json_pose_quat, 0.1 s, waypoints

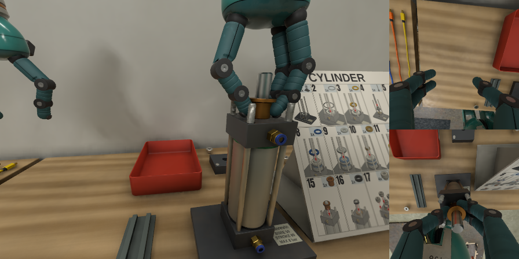R 371 -118 217, -7 -3 -100, 1 -100 3, 13, tips 0 -15 144, 12 13 146, -12 17 147. L 508 262 192, 1 0 -100, 2 -100 0, 68, tips 0 43 145, 12 -42 146, -12 -42 146. Base. Head -9 17. Camera 200 -14 241, 94 -14 -30, -15 -99 0
{"right": {"position": [0.371, -0.118, 0.217], "rotation": [0.014, 0.999, 0.007, -0.033], "gripper": 0.013, "thumb": [0.000, -0.015, 0.144], "index": [0.012, 0.013, 0.146], "middle": [-0.012, 0.017, 0.147]}, "left": {"position": [0.508, 0.262, 0.192], "rotation": [0.002, 1.000, 0.009, 0.003], "gripper": 0.068, "thumb": [0.000, 0.043, 0.145], "index": [0.012, -0.042, 0.146], "middle": [-0.012, -0.042, 0.146]}, "base": [0.000, 0.000, 0.000], "head": [-0.151, 0.300]}

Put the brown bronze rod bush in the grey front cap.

{"right": {"position": [0.370, -0.119, 0.229], "rotation": [0.015, 0.999, 0.007, -0.034], "gripper": 0.000, "thumb": [0.000, -0.011, 0.142], "index": [0.012, 0.011, 0.145], "middle": [-0.012, 0.011, 0.145]}, "left": {"position": [0.509, 0.262, 0.192], "rotation": [-0.002, 1.000, 0.009, -0.001], "gripper": 0.067, "index": [0.012, -0.041, 0.146], "middle": [-0.012, -0.043, 0.146]}, "head": [-0.168, 0.301]}
